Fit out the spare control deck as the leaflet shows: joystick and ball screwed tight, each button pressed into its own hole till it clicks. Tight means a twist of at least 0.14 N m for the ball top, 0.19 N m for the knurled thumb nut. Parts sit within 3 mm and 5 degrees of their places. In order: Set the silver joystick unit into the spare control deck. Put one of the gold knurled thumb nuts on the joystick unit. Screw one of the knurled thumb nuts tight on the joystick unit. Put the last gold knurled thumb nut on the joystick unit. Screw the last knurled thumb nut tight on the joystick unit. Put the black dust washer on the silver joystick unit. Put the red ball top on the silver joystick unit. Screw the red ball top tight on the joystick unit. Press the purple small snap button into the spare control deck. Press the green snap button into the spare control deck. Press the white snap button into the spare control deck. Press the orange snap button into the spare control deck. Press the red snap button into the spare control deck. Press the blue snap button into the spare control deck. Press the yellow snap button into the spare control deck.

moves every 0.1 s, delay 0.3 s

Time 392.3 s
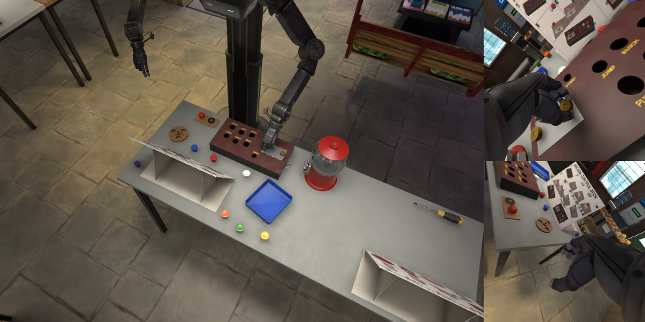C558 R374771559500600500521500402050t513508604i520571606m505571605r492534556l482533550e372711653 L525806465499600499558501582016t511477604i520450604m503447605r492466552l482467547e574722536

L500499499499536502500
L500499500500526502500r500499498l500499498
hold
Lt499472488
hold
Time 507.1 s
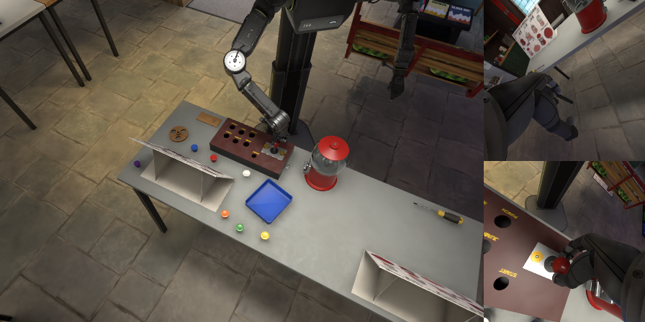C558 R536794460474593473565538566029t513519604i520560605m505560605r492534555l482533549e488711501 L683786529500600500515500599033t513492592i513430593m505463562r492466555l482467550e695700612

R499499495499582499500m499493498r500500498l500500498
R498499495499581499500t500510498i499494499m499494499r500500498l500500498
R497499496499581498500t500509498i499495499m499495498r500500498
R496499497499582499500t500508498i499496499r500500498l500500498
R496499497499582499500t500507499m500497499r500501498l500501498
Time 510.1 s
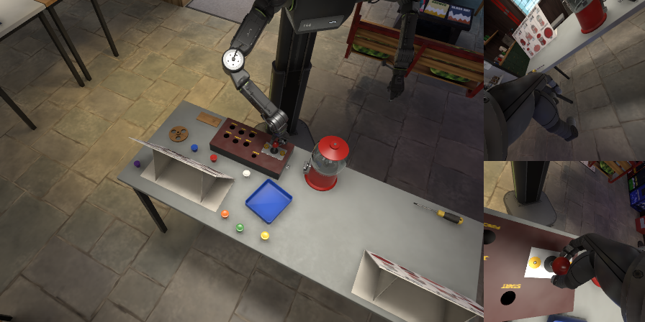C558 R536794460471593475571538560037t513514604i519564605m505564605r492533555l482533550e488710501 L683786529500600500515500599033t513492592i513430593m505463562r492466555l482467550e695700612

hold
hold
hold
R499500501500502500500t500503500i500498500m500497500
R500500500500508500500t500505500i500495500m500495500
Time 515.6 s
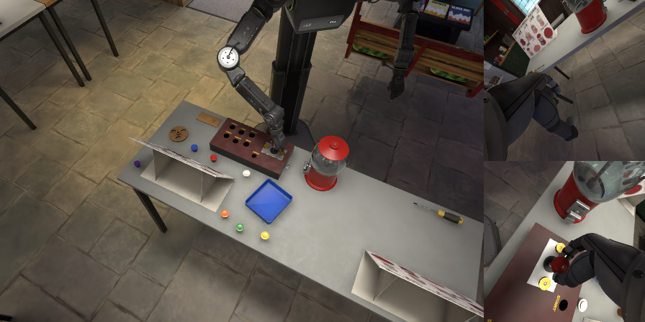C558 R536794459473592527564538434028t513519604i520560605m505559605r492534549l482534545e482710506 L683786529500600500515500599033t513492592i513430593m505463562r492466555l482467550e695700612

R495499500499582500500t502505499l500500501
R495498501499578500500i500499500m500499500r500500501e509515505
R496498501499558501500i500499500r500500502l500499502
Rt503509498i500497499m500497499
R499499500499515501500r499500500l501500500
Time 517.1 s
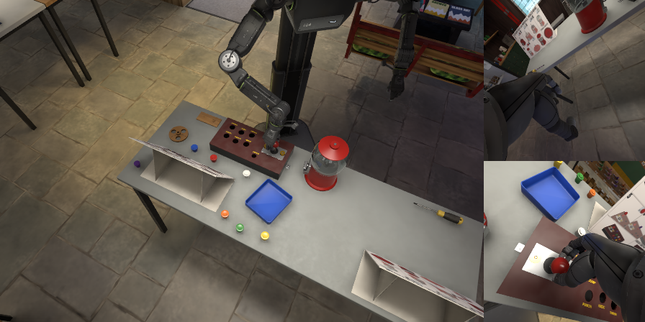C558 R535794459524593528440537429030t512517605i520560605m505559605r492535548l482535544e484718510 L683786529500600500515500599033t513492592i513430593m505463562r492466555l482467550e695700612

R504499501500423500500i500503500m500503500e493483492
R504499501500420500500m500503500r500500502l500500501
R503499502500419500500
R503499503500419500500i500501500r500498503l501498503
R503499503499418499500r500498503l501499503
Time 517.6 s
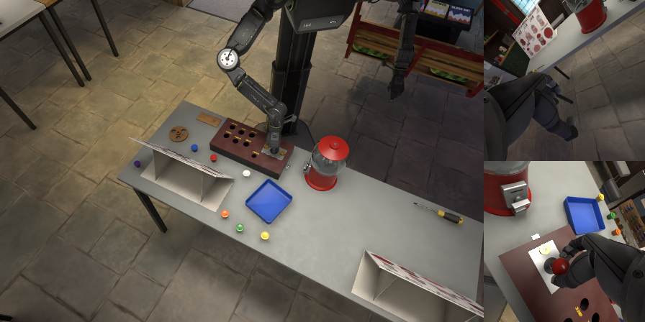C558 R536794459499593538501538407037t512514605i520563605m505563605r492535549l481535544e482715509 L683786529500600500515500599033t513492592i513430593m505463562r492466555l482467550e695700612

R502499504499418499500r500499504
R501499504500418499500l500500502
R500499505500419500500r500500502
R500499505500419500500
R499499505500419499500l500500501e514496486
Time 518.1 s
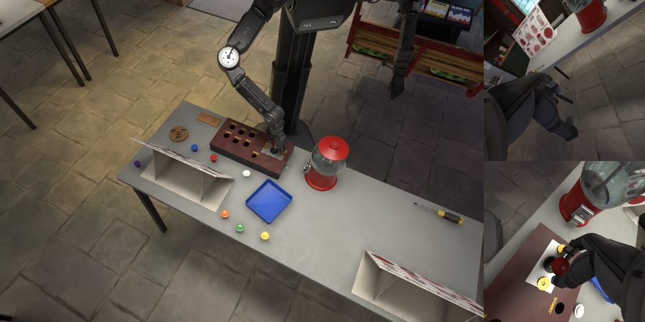C558 R536794459466593517582538457038t512514605i520564605m505564605r492534554l482533548e482710505 L683786529500600500515500599033t513492592i513430593m505463562r492466555l482467550e695700612

R498499505501418499500
R497500504501418500500
R496500504501422500500t500504500i500497500m500497500
R497500503500445500500t500506500i500495500m500495500
R498500502500474500500t500503499i500499500m500499500
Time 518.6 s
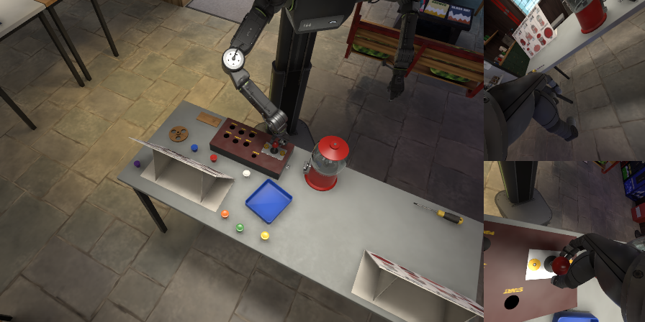C558 R536794460469593478577538551038t512514605i520564605m505564605r492533555l482533550e487708500 L683786529500600500515500599033t513492592i513430593m505463562r492466555l482467550e695700612

R501499501500513500500t501507498i500497499m500497499
R502499499500545500500t501511497i500495499m500495498r500500498l501500498e495501504
R503499498500566500500t501515497i500493499m500493498
R503499497500576500500i499494499r500500497
R502499497500579499500i499493498m500493498l500500498
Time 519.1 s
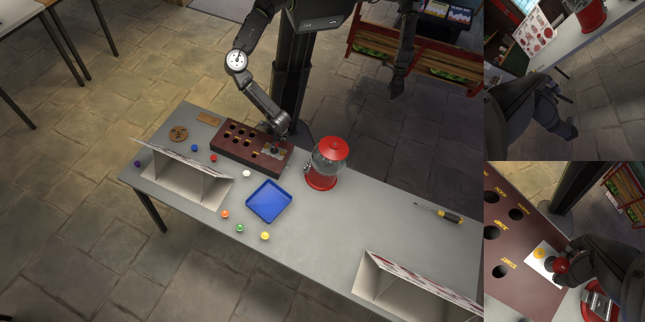C558 R536794460482593467546538581030t512519604i520561605m505561605r492533555l482533550e490708498 L683786529500600500515500599033t513492592i513430593m505463562r492466555l482467550e695700612

R501499496500581499500t502513497i499493499r500500498e486500511
R500499496499581499500r500500498l500500498e487499510
R499499496499581499500t502512497i499494499m499495499r500500498
R499499496499581499500t502510498r500500498l500501498
R498499496499582498500t501509498i498495499m500496499r500500498
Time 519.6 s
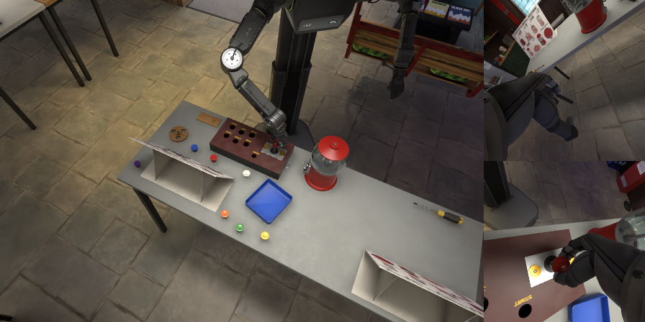C558 R536794460462592498592538506027t512520604i521560605m506560605r492533552l482533546e486709502 L683786529500600500515500599033t513492592i513430593m505463562r492466555l482467550e695700612

R497499496499582499500t501508498r500501498l500501498
R496499497499582499500i499496499m500498499
R495499498499582499500t501508498i499497499l500501499
R494499500499582500500t501508499m500498500r500501499e502513508
R494499501499582500500t501510498i499496499e506514506
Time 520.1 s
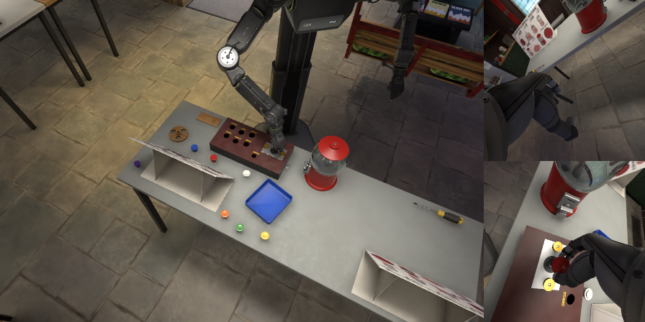C558 R536794459479592532549538422028t513519604i520560605m505560605r492534549l482534544e482710506 L683786529500600500515500599033t513492592i513430593m505463562r492466555l482467550e695700612

R494499501499578500500t501509498e508514504
R496499501499556500500t500503500i500499500m500499500
R497500500499526501500t500499500i500501500m500500499r500499501
R500500499500487501500t501499500i500502500m500502499
R503500499500455501500t501499500i500503500m500503500
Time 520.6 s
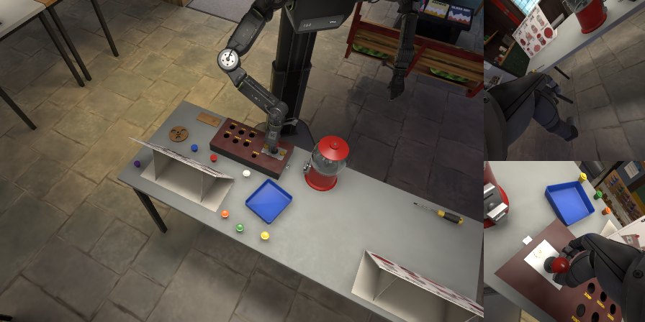C558 R535794459518593533456538419029t512519604i520560605m505560605r492535547l482535543e483716509 L683786529500600500515500599033t513492592i513430593m505463562r492466555l482467550e695700612

R504500499500434500500t501499499i500503500m500504500
R504499500500424500500m500502500e493484493
R503499501500420500500e495483491
R503499502500419500500
R503499503500419500500
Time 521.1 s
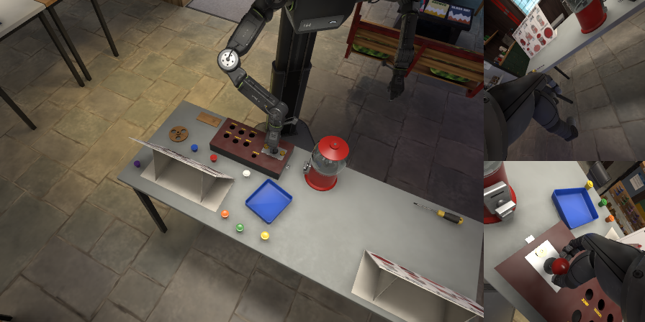C558 R536794459507593537482537409036t512515604i520563605m505563605r492534548l482535543e483715509 L683786529500600500515500599033t513492592i513430593m505463562r492466555l482467550e695700612

R502499503500419499500t500499500l500499501
R502499504500418499500m500501500r500500502l500500502
R502499505500418499500t500499501r500501504l500499503
R502499505500418499500i500501500m500501501r500500504l500500503
R500499505500419499500r500499503l501498504e514496486
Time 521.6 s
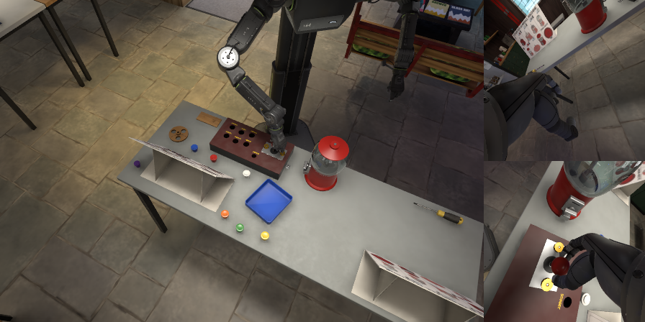C558 R536794459471592524571538440036t512515604i520564605m505563605r492534548l482535544e482710505 L683786529500600500515500599033t513492592i513430593m505463562r492466555l482467550e695700612

R499499505500419499500r500499503l501498504
R498499505500419499500
R497499505500418500500
R497499504500422500500r499501501
R497499503501442500500
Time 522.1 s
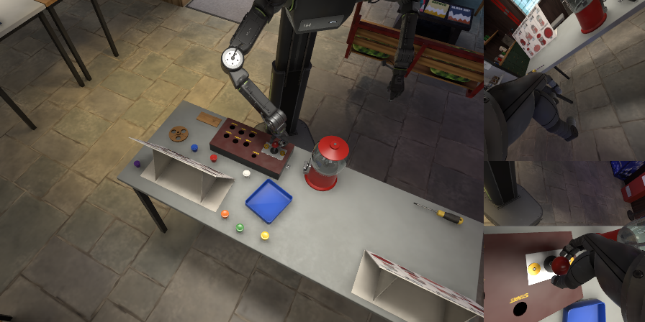C558 R536794460465593486586538534038t512514605i520565605m505565605r492533554l482533549e486708501 L683786529500600500515500599033t513492592i513430593m505463562r492466555l482467550e695700612

R498499502501466501500
hold
hold
R499500501500498500500
hold
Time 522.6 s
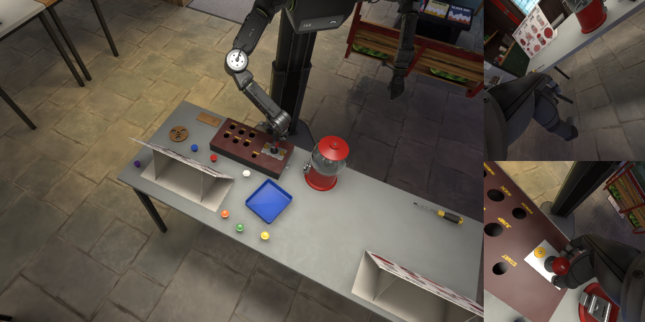C558 R536794460486593465535538586038t512514605i520565605m505565606r491534555l482532550e490708498 L683786529500600500515500599033t513492592i513430593m505463562r492466555l482467550e695700612

hold
hold
R499500501500503500500t500503500i500498500m500497500
R500500501500509500500t500505500i500496500m500495500
R501500500500529500500t500505500i500496500m500495500e497499501
R502500499500550500500t500501499i500500501m500499499
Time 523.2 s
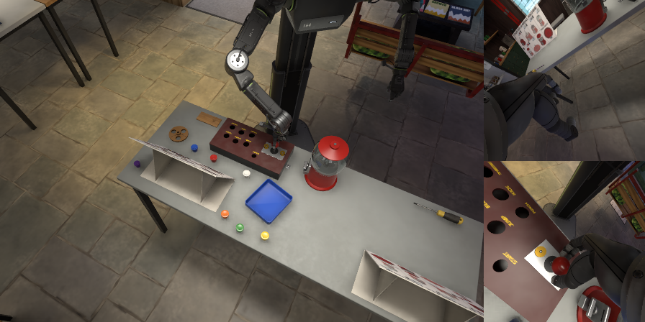C558 R536794460487593465532537587038t512514605i520565605m505565606r491534555l482532550e490708498 L683786529500600500515500599033t513492592i513430593m505463562r492466555l482467550e695700612

R503499498500567500500t501506499i500499500m500497499r500500499l500500499
R503499497500576499500t501511498i499495499m500494498r500500497l500500498
R502499496499580499500t502515497i499493498m500493498l501500498
R501499497499581499500l501500498e486499511
R500499496499581499500t502514497i499494499m500492498r500500498l501500498
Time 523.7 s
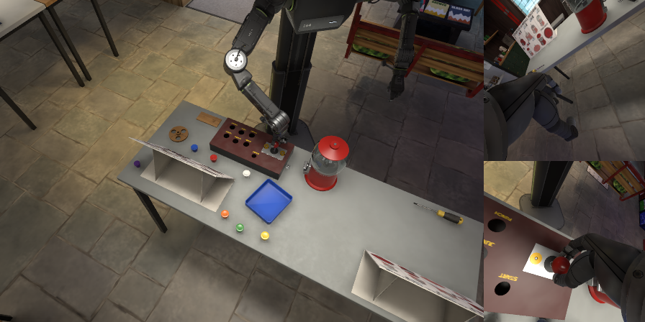C558 R536794460471593476571538560030t512518604i520561605m505561605r491534555l482533550e489708499 L683786529500600500515500599033t513492592i513430593m505463562r492466555l482467550e695700612

R500499496499581499500t502513497m500493498r500500498
R499499496499581498500t502512497r500500498l500500498
R498499497499582499500t502511497i500495499m499494498r500500498l500500498
R497499497499582499500t502510498i500496499m499495499r500500498
R496499498499582499500t502509498r500501498l500501498
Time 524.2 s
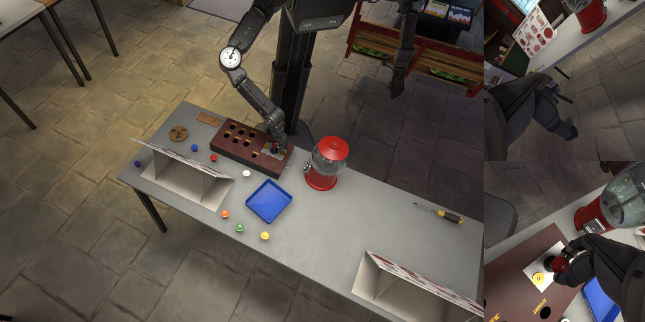C558 R536794459464592513586539467028t512520604i520560605m506559605r492534551l483533547e484708503 L683786529500600500515500599033t513492592i513430593m505463562r492466555l482467550e695700612

R495499498499582499500i499497500r500501498e500512509
R495499499499582500500m500496499e503513507
R495499500499582500500t502509499r500501499l500501499e506514505
R495499501499577501500t501506499i500498499m500497499e509515504
R496500501499555501500t501502500i500499500m500499500
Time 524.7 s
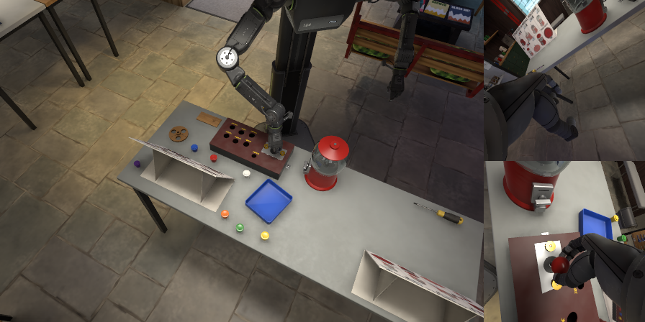C558 R535794459495592538512538408028t512519604i520560605m505559605r492534548l482534544e482712508 L683786529500600500515500599033t513492592i513430593m505463562r492466555l482467550e695700612

R498500500499526501500t501500500i500501500m500501500r500499501l500499501
R500500499499488501500t501499500i500502500m500502500
R502500499500456500500t501499500i500503500m500502500
R503500499500434500500t501499500i500503500m500503500
R503499500500424500500t500498500i500503500m500503500e493484493
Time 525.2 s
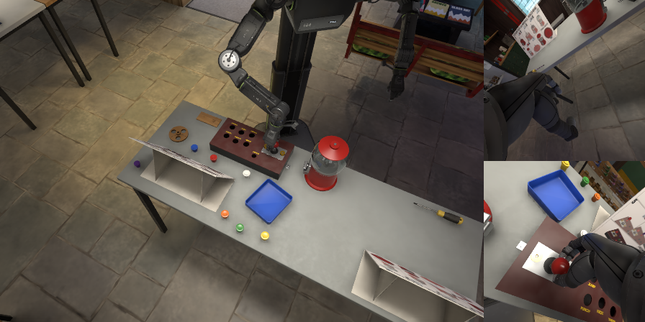C558 R535794459522593530445537425031t511516605i520560605m505560605r492534548l482534544e484717509 L683786529500600500515500599033t513492592i513430593m505463562r492466555l482467550e695700612

R503499502500420500500
R503499503499419500500
R504499503499418500500m500501500r500500503l501500501
R503499503499418500500l501499502
R503499503500418499500r500499503l501500504
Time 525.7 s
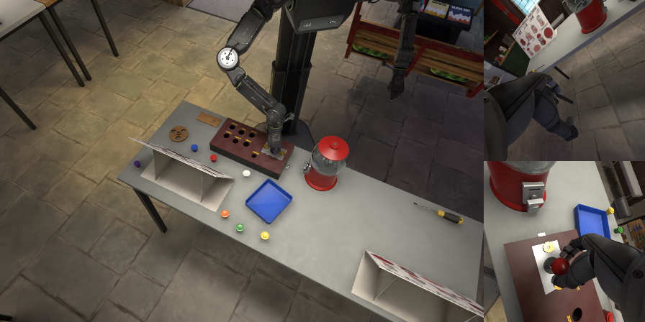C558 R536794459491593537521538410037t512514605i520564605m505564605r492534549l482533544e482713508 L683786529500600500515500599033t513492592i513430593m505463562r492466555l482467550e695700612

R502498504500419499500t501500500r500500502l500500503
R501498505500419499500r500500502l500500502e512494486
R500498505500419499500r500500502l500500502
R499499505500418500500
R498500505501418500500r500500502
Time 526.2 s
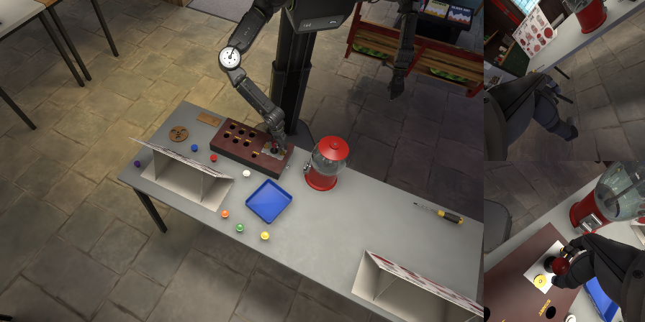C558 R536794459463593510589538475038t512514605i520565605m505564605r492533552l482533548e483709504 L683786529500600500515500599033t513492592i513430593m505463562r492466555l482467550e695700612

R497499505500418500500l500500501
R496500505501423500500t500503500i500497500m501497500e513497489
R497500504501445500500t500505500i500495500m501495500
R498500502501474500500t500505500i500495500m500495500
R500500500500513500500t500505499i500498499m500498499
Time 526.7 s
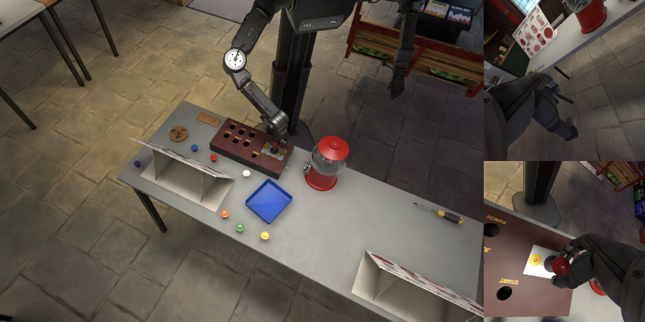C558 R536794460474592472564538567038t513514605i520564605m505564605r492533555l482533550e488708499 L683786529500600500515500599033t513492592i513430593m505463562r492466555l482467550e695700612

R502499499500545500500t500510498i500497499m500496498r500501498l500500498
R503499498500566500500t501515497i499494499m500494498r500500497l501500498
R503499497500576500500t502514497e489501509
R502499497500579499500t502514497i499493499m499492498r500500498l501500498
R501499496500581499500t502513497m499493498r500500498
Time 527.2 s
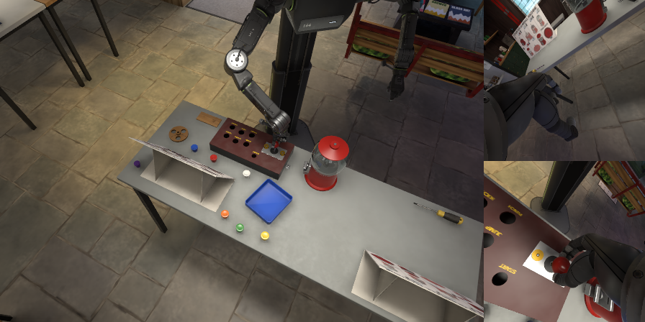C558 R536794460477593470558538572029t512519604i520560605m506560605r492534554l482533549e490708498 L683786529500600500515500599033t513492592i513430593m505463562r492466555l482467550e695700612

R500499496500581499500t501511498i499494499m500494499r500500498l500500498
R499498495499581499500t501509498i500496499m500496499r500500498l500500498
R498498496499581499500t501508498i500497499r500500498
R497498496499582499500t501506499m500497499r500501498l500501498e491504510
R496499496499582499500t501505499i499498499l500501499e494506510
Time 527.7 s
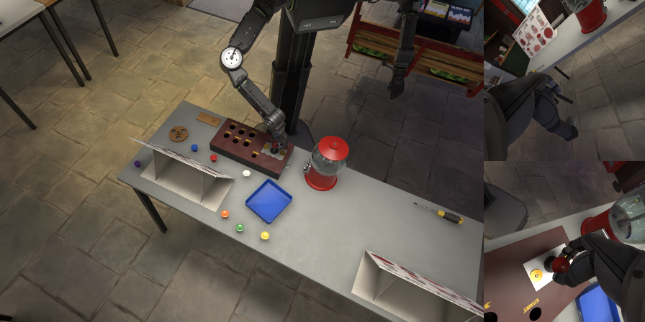C558 R536795460462592506591538486028t513519604i520559605m505560605r492534551l483533546e485708502 L683786529500600500515500599033t513492592i513430593m505463562r492466555l482467550e695700612

R496499497499582499500i499497500e497509509
R495499498499582499500t501506499i499496500r499501500l500501500e500512509
R495499499499582500500t501508499m500496499e503514508
R495499500499582500500r500501499l500501499e507516506
R495499501499578500500t501507499r500501499e509516505
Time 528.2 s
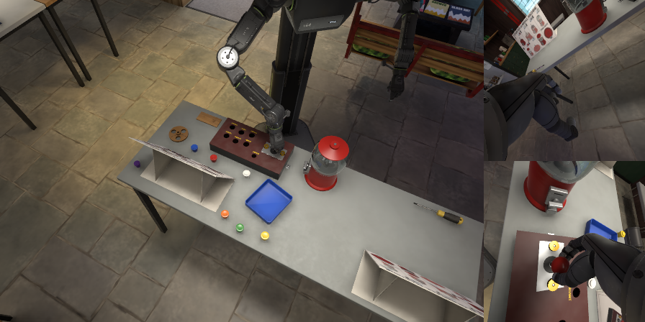C558 R536794459487592536531538413029t513518604i520560605m506560605r492534549l482534544e482710506 L683786529500600500515500599033t513492592i513430593m505463562r492466555l482467550e695700612

R496499501499558500500t501506499i500498500m500498500
R497499501499535501500t502505499i500499500m500499500r500500501l500499501
Rt502504499i500500499r500499502l500499502
Rt502504499m500500499r500499503l500499503
Rt502503500r500499503
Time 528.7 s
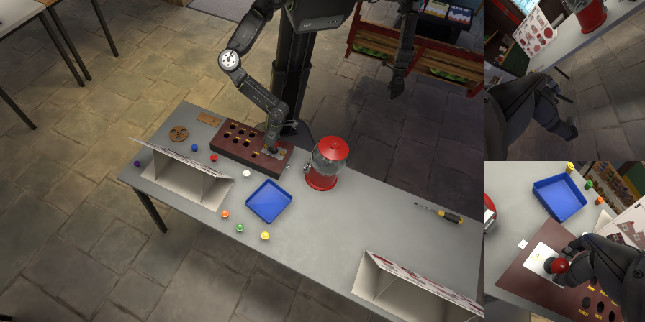C558 R535794459522593530446538425029t512517605i520559606m506559605r492536548l482535544e483716509 L683786529500600500515500599033t513492592i513430593m505463562r492466555l482467550e695700612

Rt502507499i499499500m500499499
Rm500498500
R499500500500497500500t500502499i500499500m500499500r500500499
R500500500500491500500t500499500i501501500m500501500l500500499
R501500499500471500500t500498500i501502500m500502500
R502499499501450500500t500498500i500503500m500503500
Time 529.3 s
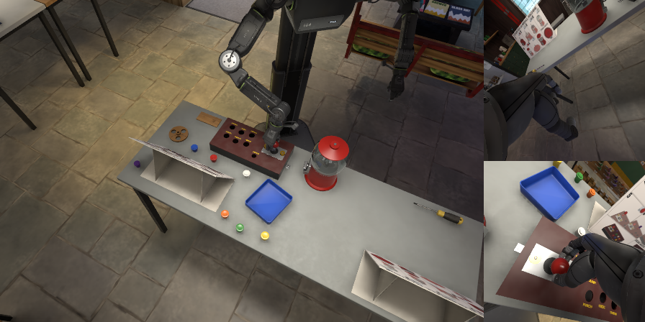C558 R535794459524593528439537430030t512517605i519559605m506559605r492534552l482534547e484717509 L683786529500600500515500599033t513492592i513430593m505463562r492466555l482467550e695700612

R503500500501432500500t500498500i500503500m500503500
R504500501500424500500t500498500e493484493
R504500501500420499500t500499500m500502500r500500501l500500501e495483491
R504499502500419499500i500501500r500500502l501499502e498484489
R504499503500418499500t500501500r500499502l501499503e502486488
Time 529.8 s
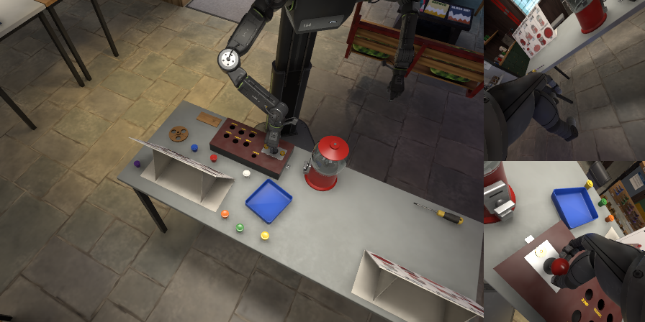C558 R536794459507593537482537409036t512514605i520563605m506563605r492534551l481534546e483715508 L683786529500600500515500599033t513492592i513430593m505463562r492466555l482467550e695700612

R503499503500418499500i500501500r500499502
R502499504499419499500r500500502
R501499505499419499500r500500502l500500501
R501499506500419499500l500500501
R500499506500418500500r500500501
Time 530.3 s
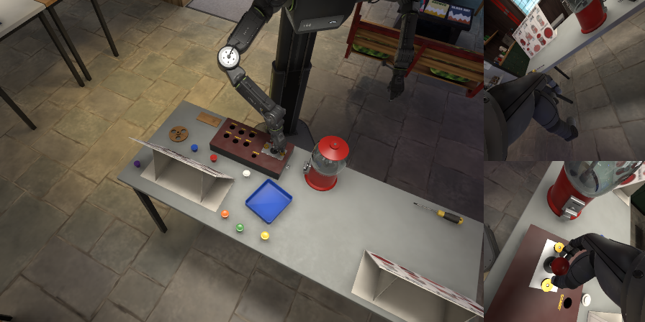C558 R536795459471592524571538441038t512514605i520564605m506564605r492533553l482533549e482709504 L683786529500600500515500599033t513492592i513430593m505463562r492466555l482467550e695700612

R500499505500418500500
R499499505500418500500e516498487
R498499505501418500500e515497488
R497500504501423500500t500503500i500498500m500498500e514496488
R497499503501445500500t500506500i500496500m500495500
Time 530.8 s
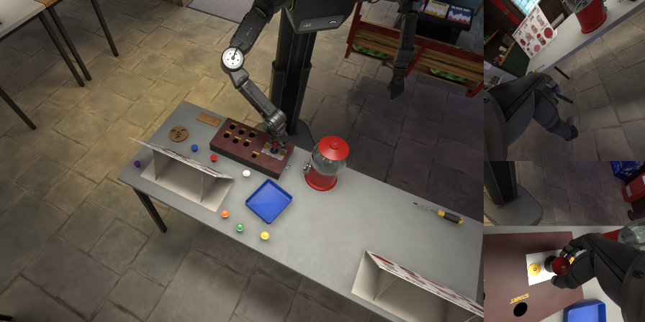C558 R536794460465592485586538534038t512514605i520564605m506564605r492534555l482533550e486708501 L683786529500600500515500599033t513492592i513430593m505463562r492466555l482467550e695700612

R498499502501474500500i500496500
R500499500500513500500i500499500m500499500
R501500499500545500500t501508498i499497500m499497499r500500499l500500499
R502500498500566500500t501514497i499495499m499494498r500500497l501500498
R502500497500576500500t502514497i499494499
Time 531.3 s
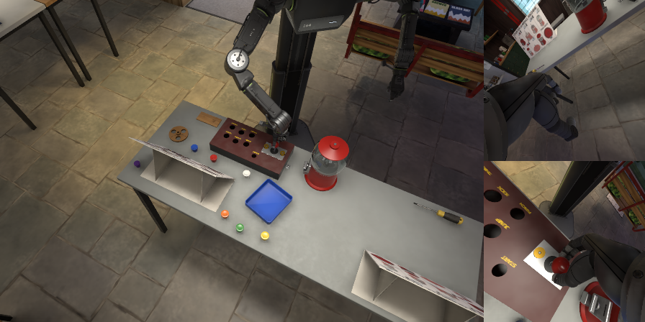C558 R536794460485593466539537584031t513518605i520561605m506561605r492534555l482533550e490707497 L683786529500600500515500599033t513492592i513430593m505463562r492466555l482467550e695700612

R502500497500579499500t502514497i499492499m500492498l501500498e487500510
R501499496499581499500t502513497i499493499m500493498r500500498l500500498
R500499496499581499500t501511498i499494499r500500498l500500498
R499499496499581499500t501510498i499495499m500495499r500500498l500500498
R498499496499581499500t501507498i500496499m500496499r500500498
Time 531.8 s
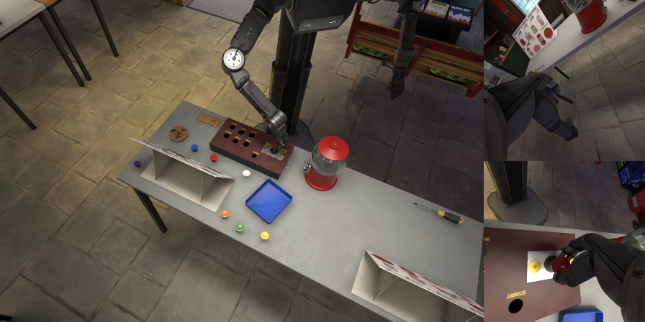C558 R536795460463592490589538525027t512520604i520560605m505560605r492534552l483533547e487708500 L683786529500600500515500599033t513492592i513430593m505463562r492466555l482467550e695700612

R497499496499582498500t501506499i500497500m500497500l500501498
R496499496499582499500t500505499i500498499m500498499r500501499l500501499
R496499497499582499500t500505499l500501500e497509509
R495499498499582499500t500504499m500498499r499501500e500510508
R494499499499582500500t501506499r499501501l500500501e503512507
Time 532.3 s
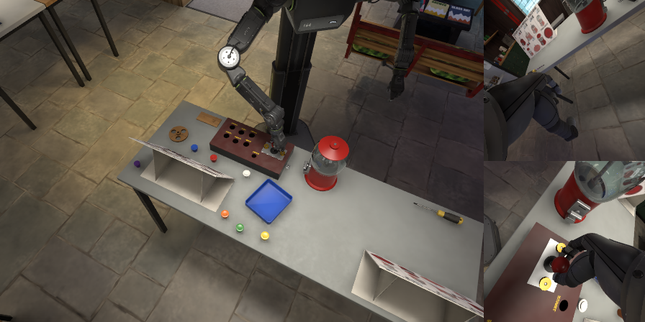C558 R536795459473592527565538434028t512519604i520560605m505560605r492533549l482533544e483709504 L683786529500600500515500599033t513492592i513430593m505463562r492466555l482467550e695700612

R494498500499582500500t501510498i499496499m500495499r500501500e506514506
R495499501499577500500t501509498m500496499l500500499e508515504
R496499501499555500500t500503500i500499500m500499500r500500499l500500499
R498499500499526500500t500499500i500501500m500501500r500499500
R500499499499488500500t501499500i500502500m500502500
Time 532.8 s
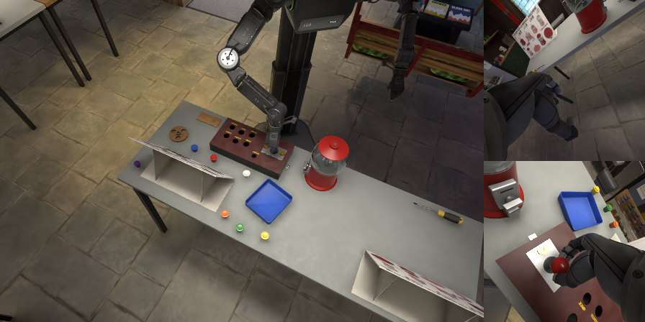C558 R535795459511592536472538412029t512518604i520560605m505559605r492535550l482534545e482713508 L683786529500600500515500599033t513492592i513430593m505463562r492466555l482467550e695700612

R502500499500456500500t501499500i500503500m500503500
R504500499500434501500t501498500i500503500m500504500
R504500500500424501500
R504499501500420500500m500501500e497484491
R504499502500419500500r500500501l500500501e499484489
